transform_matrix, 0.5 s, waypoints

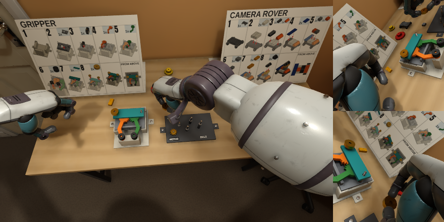R 753 -226 103, 1 1 -100, 76 65 1, 10, tips 25 36 133, 26 77 136, 9 56 79. L 655 91 150, 1 0 -100, -85 52 -1, 16, tips 24 -32 133, 26 -84 135, 9 -54 93. Base. Camera 456 -234 601, 49 1 -87, 3 -100 0
right matrix: -0.655 0.756 0.012 0.753 0.756 0.655 0.007 -0.226 -0.002 0.014 -1.000 0.103; gripper: 0.010; thumb: 0.025 0.036 0.133; index: 0.026 0.077 0.136; middle: 0.009 0.056 0.079
left matrix: -0.524 -0.852 0.008 0.655 -0.852 0.524 0.002 0.091 -0.006 -0.006 -1.000 0.150; gripper: 0.016; thumb: 0.024 -0.032 0.133; index: 0.026 -0.084 0.135; middle: 0.009 -0.054 0.093
base: 0.000 0.000 0.000

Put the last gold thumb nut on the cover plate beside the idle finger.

right matrix: -0.720 0.694 0.011 0.749 0.694 0.720 0.012 -0.137 0.000 0.016 -1.000 0.100; gripper: 0.000; thumb: 0.025 0.041 0.131; index: 0.027 0.069 0.132
left matrix: -0.524 -0.852 0.009 0.655 -0.852 0.524 0.001 0.091 -0.006 -0.007 -1.000 0.150; index: 0.026 -0.083 0.135
